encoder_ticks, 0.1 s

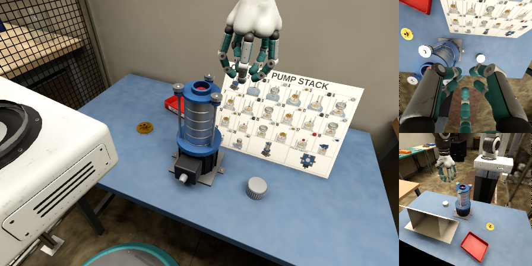R joints 23 15 116 0 49 110, 485 -184 358, 0 -1 -100, -69 -73 0, 36, tips 0 -26 147, 25 -8 146, 15 21 146, -16 21 147, -24 -8 146. Torso joints 804. Base. Camera 34 -304 584, 66 33 -68, 48 -88 3
2314,2217,3364,2043,2607,3302,36,0,-26,147,25,-8,146,15,21,146,-16,21,147,-24,-8,146,804,0,0,2048

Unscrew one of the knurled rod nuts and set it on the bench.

2249,2206,3363,2048,2620,3597,37,0,-26,147,25,-8,147,15,22,147,-16,21,147,-25,-8,147,804,0,0,2048
